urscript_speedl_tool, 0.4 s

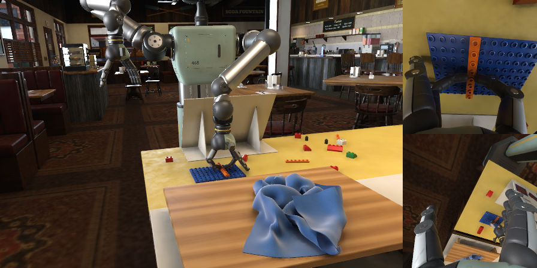R -335 101 1229, 0 100 0, 74 0 67, 126, tips 0 -75 145, 23 74 147, 0 74 147, -23 74 147. L 70 435 1075, -1 100 -1, -98 -1 -22, 9, tips 0 17 129, 23 -91 139, 0 -10 131, -23 -94 136. Base. Camera 450, -1 26 97, 100 3 0

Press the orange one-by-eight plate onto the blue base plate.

speedl(in_tool([0.000, 0.000, 0.000, 0.00, 0.00, 0.00]), a=5) # right
rq_move(0) # right
set_thumb([0.000, 0.000, 0.000]) # right
set_index([0.000, 0.000, 0.000]) # right
set_middle([0.000, 0.000, 0.000]) # right
set_ring([0.000, 0.000, 0.000]) # right
speedl(in_tool([0.001, -0.001, 0.009, 0.00, 0.00, 0.00]), a=5) # left
rq_move(255) # left
set_thumb([0.000, 0.000, 0.000]) # left
set_index([0.000, 0.000, 0.000]) # left
set_middle([0.000, 0.000, 0.000]) # left
set_ring([0.000, 0.000, 0.000]) # left
set_base([0.000, 0.000, 0.000])
